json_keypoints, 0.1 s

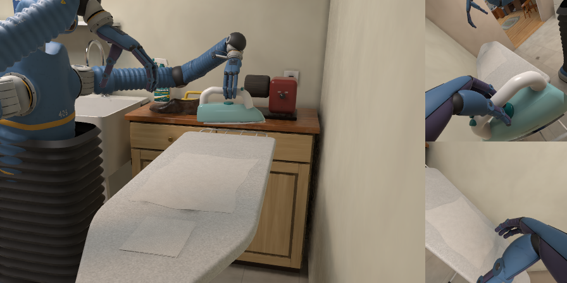R 577 -379 1150, 0 0 -100, 100 0 0, 116, tips 15 -27 139, 23 111 142, 6 111 142, -11 111 137. L 734 252 1027, -1 -1 -100, -9 100 0, 13, tips 14 -21 145, 23 -52 142, 6 -46 142, -10 -56 138. Camera 1007 -1290 1294, -21 94 -29, 98 22 2
{"right": {"points": [577.5, -379.4, 1269.5, 509.0, -379.2, 1149.7, 645.2, -379.3, 1149.4], "thumb": [15.0, -27.0, 138.7], "index": [23.1, 110.7, 142.2], "middle": [6.1, 111.0, 142.1], "ring": [-10.6, 111.5, 137.5]}, "left": {"points": [734.4, 252.1, 1146.9, 732.3, 268.1, 1026.8, 735.1, 234.9, 1027.0], "thumb": [14.3, -20.7, 145.4], "index": [23.2, -51.9, 142.2], "middle": [5.7, -46.0, 141.8], "ring": [-10.1, -56.0, 137.5]}}

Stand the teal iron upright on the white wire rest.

{"right": {"points": [577.2, -379.6, 1269.5, 508.9, -379.5, 1149.6, 645.1, -379.6, 1149.4]}, "left": {"points": [738.5, 262.9, 1134.2, 738.6, 272.8, 1014.2, 738.6, 252.8, 1014.2], "thumb": [16.2, -45.5, 144.0], "index": [19.5, -33.6, 134.4], "middle": [5.5, -41.9, 139.7], "ring": [-9.8, -49.2, 134.6]}}
